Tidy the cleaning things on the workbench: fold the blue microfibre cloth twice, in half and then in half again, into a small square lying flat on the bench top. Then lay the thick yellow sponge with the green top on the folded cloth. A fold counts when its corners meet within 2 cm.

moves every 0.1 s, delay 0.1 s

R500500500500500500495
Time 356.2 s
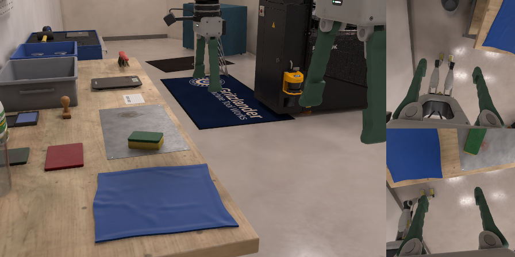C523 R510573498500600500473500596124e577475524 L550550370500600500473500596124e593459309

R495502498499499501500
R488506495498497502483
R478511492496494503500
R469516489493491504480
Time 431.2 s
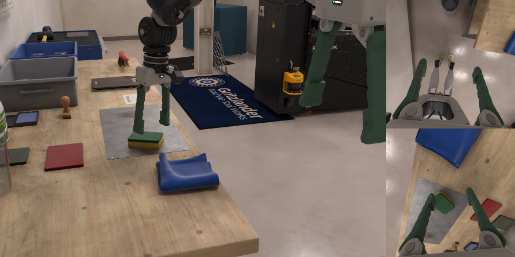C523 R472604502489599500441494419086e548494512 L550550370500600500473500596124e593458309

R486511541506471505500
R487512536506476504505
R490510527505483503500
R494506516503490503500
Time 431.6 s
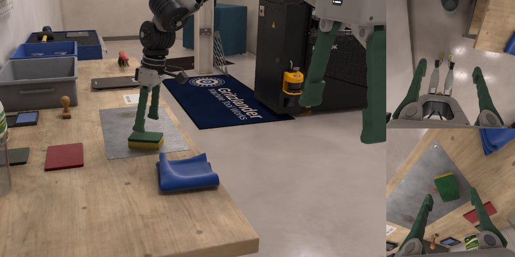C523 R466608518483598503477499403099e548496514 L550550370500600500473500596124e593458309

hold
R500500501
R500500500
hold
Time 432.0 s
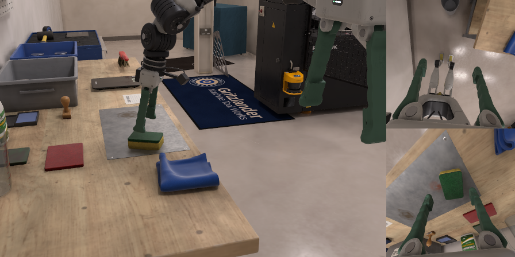C523 R465609521480598503483500402099e548497515 L550550370500600500473500596124e593458309

hold
R499507496
R499514492500499500500e495510499
R499521493
R500524497
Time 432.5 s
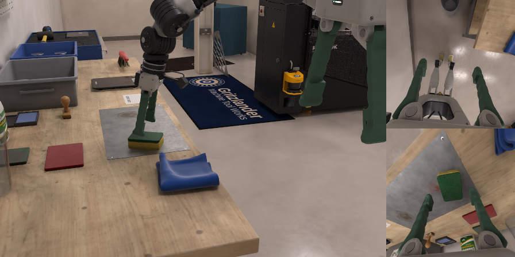C523 R465612519480598503483500401099e547499514 L550550370500600500473500596124e593459309

R499522499500500500500
R500518500
R500510500
hold
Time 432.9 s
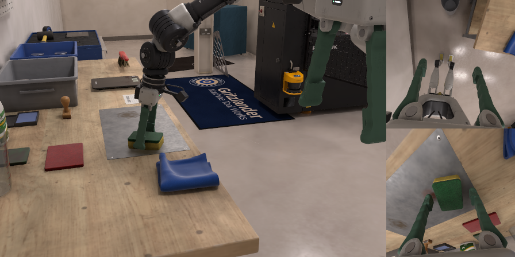C523 R465622518481598503483500401099e544504514 L550550370500600500473500596124e593459309

hold
R501500500500500500460
R500500501500500500460
R500500501500500500460
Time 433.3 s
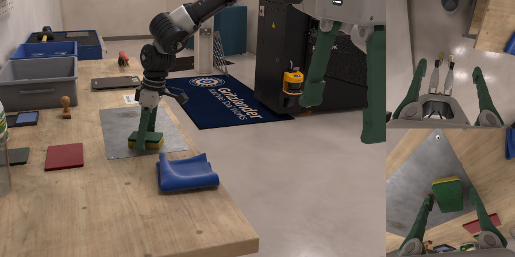C523 R465623518481598503483500401099e544504514 L550550370500600500473500596124e593459309

R500500500500500500460
R500500500500500500460
R500500500500500500473
hold
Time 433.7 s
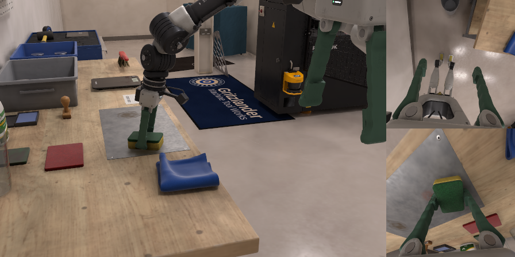C523 R465623518481598503483500401056e544504514 L550550370500600500473500596124e593459309

hold
R500499499
R501493498
R502486496
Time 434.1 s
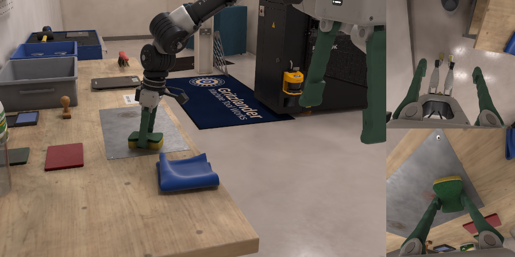C523 R465622518481598503483500401043e544504514 L550550370500600500473500596124e593459309

R504479493
R506474491
R505477492
R503483495
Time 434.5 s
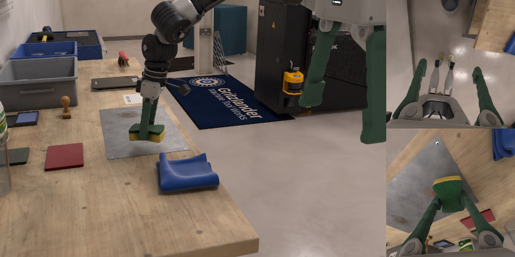C523 R467614515480598503483500401043e548498515 L550550370500600500473500596124e593459309

R501492497
R500498499
hold
hold
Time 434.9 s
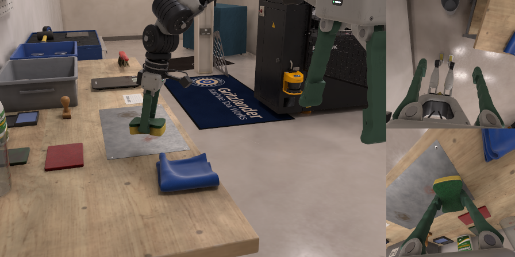C523 R468609514480598503483500401043e549496515 L550550370500600500473500596124e593459309

R505496493500498500500
R510493483500495500500
R517489472500492500500
R523487464500490500500
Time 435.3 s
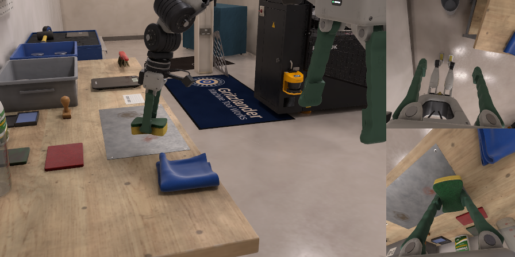C523 R470608511480598503487500401043e551494515 L550550370500600500473500596124e593459309

R527489459500489500500
R529493457500488499500
R531498457500489499500
R531502458499490499500e506496503
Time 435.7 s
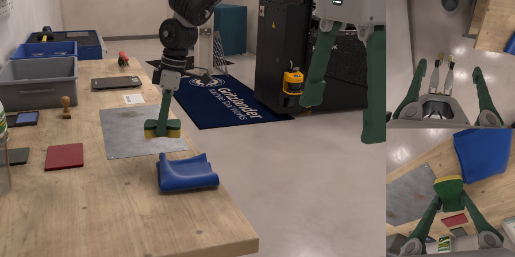C523 R481603494480598500503501400043e556487517 L550550370500600500473500596124e593459309

R526507464499491499500
R520510471499493499500
R510515481499495499500
R501519490
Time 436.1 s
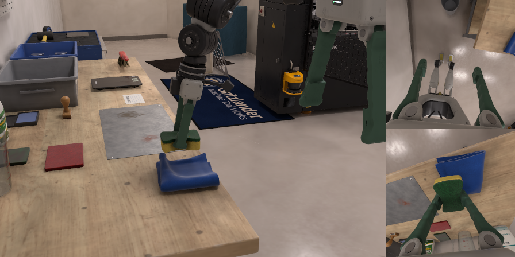C523 R493606478480598497516500401043e557486516 L550550370500600500473500596124e593459309

R496522496
R495521499500500500500
R496518500
R498514500
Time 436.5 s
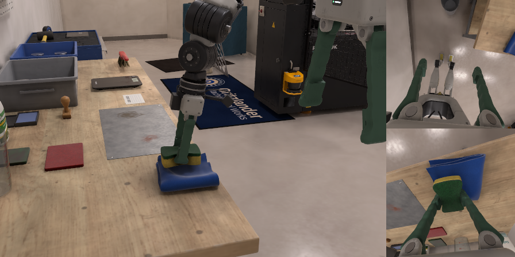C523 R492615475481598497519500402043e551490514 L550550370500600500473500596124e593459309

hold
R500502500
hold
hold
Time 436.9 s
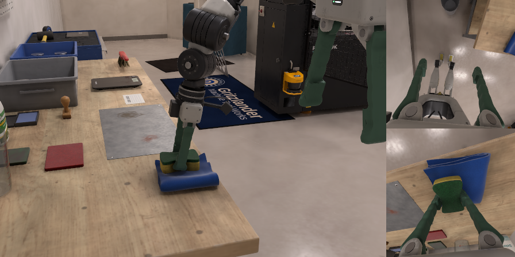C523 R492618475481598497519500402043e550492513 L550550370500600500473500596124e593459309

R500501500500500500540
hold
hold
hold
hold
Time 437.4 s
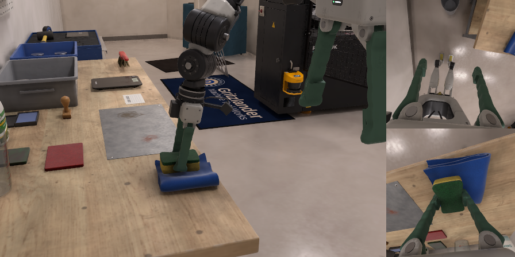C523 R492619475481598497519500402057e550492513 L550550370500600500473500596124e593459309

hold
hold
hold
R500498500
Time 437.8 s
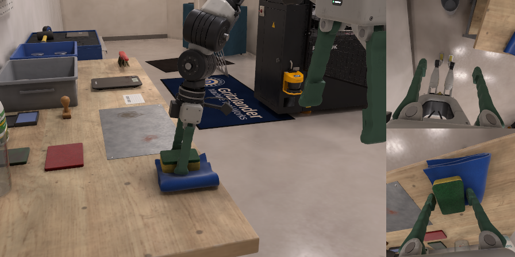C523 R492619475481598497519500402083e549492513 L550550370500600500473500596124e593459309

R500491500
R500483500
R500475501
R500470503
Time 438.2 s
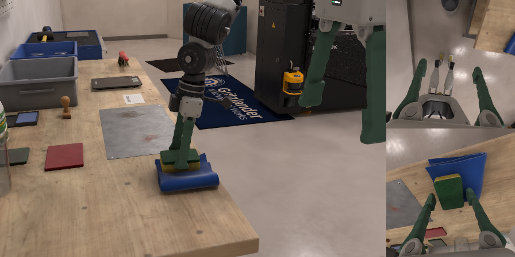C523 R492614475481598496519500402083e551490513 L550550370500600500473500596124e593459309

R499466509500500500500
R499464516
R498463522
R498464524
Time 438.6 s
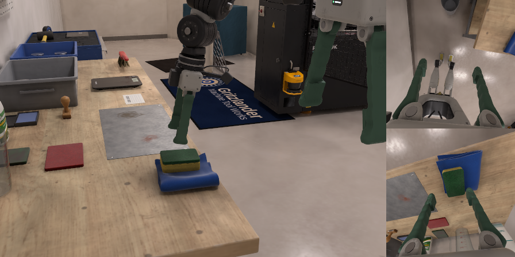C523 R491598480480598496519500402083e559483517 L550550370500600500473500596124e593459309

R498471519
R499481512
R499491506
R500497502
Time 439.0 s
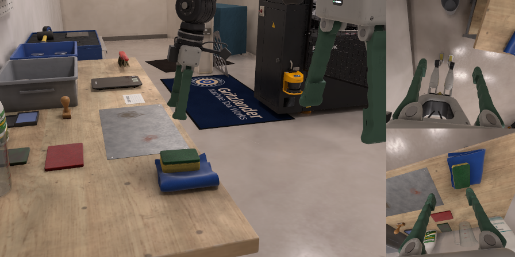C523 R491587487480598496519500402083e567479520 L550550370500600500473500596124e593459309

hold
hold
hold
hold
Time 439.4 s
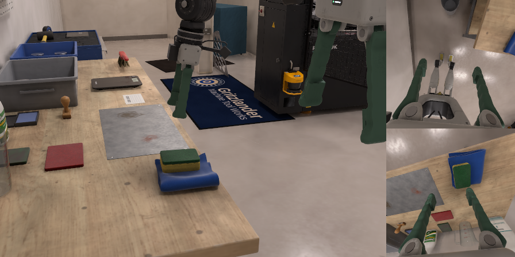C523 R491587488481598496519500402083e567479520 L550550370500600500473500596124e593459309

hold
hold
hold
hold
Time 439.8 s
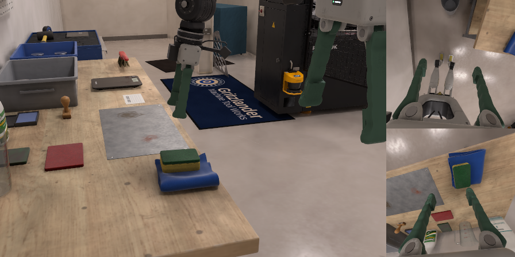C523 R491587488481598496519500402083e567479520 L550550370500600500473500596124e593459309

done
